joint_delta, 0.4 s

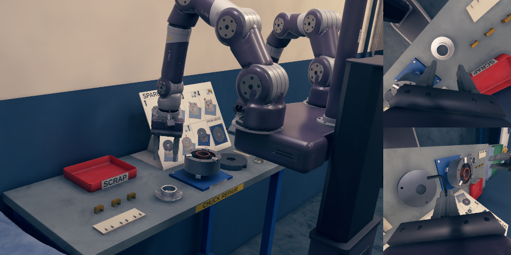R joints 21 26 58 76 53 55 -68, 389 -162 144, -2 71 -71, -1 71 71, 5. L joints 4 34 19 119 -4 7 -50, 368 211 135, 0 1 -100, 77 64 1, 50. Torso joints 859. Base. Camera -486 1050 616, 64 -71 -30, -73 -68 7

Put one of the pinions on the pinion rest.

R500500500500500500500495 L361493505516553486426500
